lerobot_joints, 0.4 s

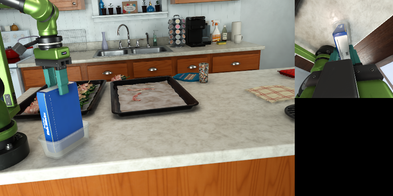R joints 18 -24 20 137 -13 78 -80, 199 29 1131, 0 0 -100, 82 -57 0, 35. Camera 409 -725 1335, 6 95 -32, 99 -9 -6
{"j1.pos": 17.7, "j2.pos": -24.2, "j3.pos": 19.9, "j4.pos": 137.1, "j5.pos": -13.3, "j6.pos": 78.0, "j7.pos": -80.5, "grip.pos": 37}

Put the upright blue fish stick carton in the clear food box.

{"j1.pos": 17.7, "j2.pos": -23.5, "j3.pos": 20.1, "j4.pos": 138.1, "j5.pos": -12.6, "j6.pos": 75.9, "j7.pos": -79.8, "grip.pos": 69}
